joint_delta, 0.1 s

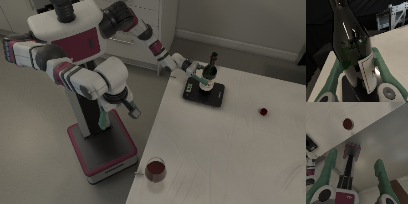R joints 116 8 3 -157 115 -161, 528 3 562, 0 0 -100, 0 -100 0, 100. L joints -26 35 69 49 41 -2, 271 603 148, 89 45 -1, 45 -89 1, 74. Torso joints 824. Camera 990 -131 1317, -50 28 -82, 47 88 1

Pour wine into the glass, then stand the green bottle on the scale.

L500499502502499497486
